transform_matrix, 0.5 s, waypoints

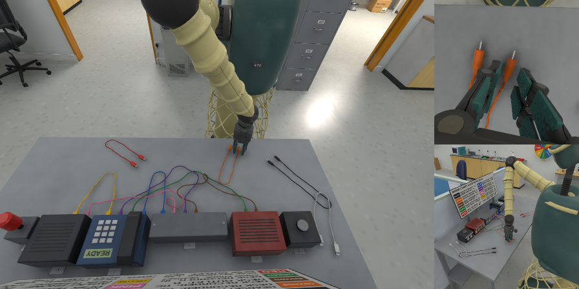R 430 -60 853, 0 0 -100, 26 97 0, 26. Base. Camera 1024 -234 1593, -64 7 -77, 3 100 6
matrix: -0.966 0.259 -0.001 0.430 0.259 0.966 0.002 -0.060 0.002 0.002 -1.000 0.853; gripper: 0.026
base: 0.000 0.000 0.000

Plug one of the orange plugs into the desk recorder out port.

matrix: -0.969 0.247 0.000 0.430 0.247 0.969 0.002 -0.060 0.000 0.002 -1.000 0.839
base: 0.000 0.000 0.001
